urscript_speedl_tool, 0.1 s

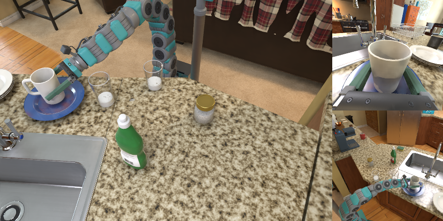R -452 594 585, -73 28 -62, -65 -1 76, 73. Camera 1570, -3 78 63, 100 3 0

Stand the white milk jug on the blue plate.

speedl(in_tool([-0.019, 0.013, 0.010, 0.00, 0.00, 0.00]), a=5)
rq_move(53)
